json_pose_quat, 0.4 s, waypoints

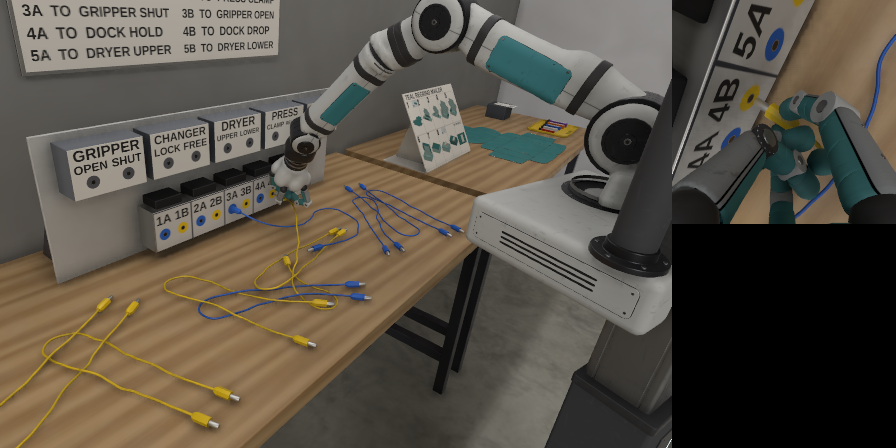R 789 193 67, 53 -10 -84, -83 17 -54, 29, tips 0 29 99, 10 -7 145, 16 22 108, -10 7 145, 14 5 119. Base. Camera -252 791 593, 71 -54 -45, -57 -82 9
{"arm": {"position": [0.789, 0.193, 0.067], "rotation": [0.181, -0.610, 0.742, -0.213], "gripper": 0.029, "thumb": [0.000, 0.029, 0.099], "index": [0.010, -0.007, 0.145], "middle": [0.016, 0.022, 0.108], "ring": [-0.010, 0.007, 0.145], "little": [0.014, 0.005, 0.119]}, "base": [0.000, 0.000, 0.000]}

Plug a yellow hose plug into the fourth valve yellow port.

{"arm": {"position": [0.798, 0.197, 0.067], "rotation": [0.175, -0.616, 0.740, -0.207], "gripper": 0.026, "thumb": [0.000, 0.028, 0.100], "index": [-0.007, 0.003, 0.133], "ring": [0.004, -0.006, 0.133], "little": [0.016, 0.005, 0.116]}}
